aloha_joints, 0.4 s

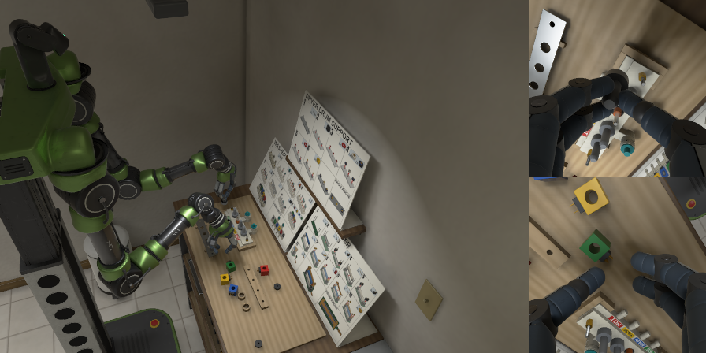R joints -26 -3 112 -34 -87 -124, 455 -104 125, 0 0 -100, -82 57 0, 22, tips 0 -20 146, 12 20 146, -12 20 146. L joints -10 10 100 -18 -81 -149, 556 161 142, -9 -3 -100, 92 38 -10, 2, tips 0 8 145, 12 -12 146, -12 -11 147. Torso joints 759. Base. Camera 172 -1090 1353, 31 70 -65, 92 -38 4
[-0.183, 0.174, 1.751, -0.320, -1.410, -2.598, 0.02, 0.000, 0.008, 0.145, 0.012, -0.012, 0.146, -0.012, -0.011, 0.147, -0.461, -0.058, 1.956, -0.599, -1.525, -2.157, 0.18, 0.000, -0.020, 0.146, 0.012, 0.020, 0.146, -0.012, 0.020, 0.146, 0.759, 0.000, 0.000, 0.000]

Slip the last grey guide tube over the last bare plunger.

[-0.310, 0.300, 1.573, -0.371, -1.403, -2.471, 0.00, 0.000, 0.002, 0.143, 0.012, -0.008, 0.145, -0.012, -0.006, 0.145, -0.462, -0.059, 1.958, -0.600, -1.526, -2.156, 0.18, 0.000, -0.020, 0.146, 0.012, 0.020, 0.147, -0.012, 0.020, 0.146, 0.759, 0.000, 0.000, 0.000]
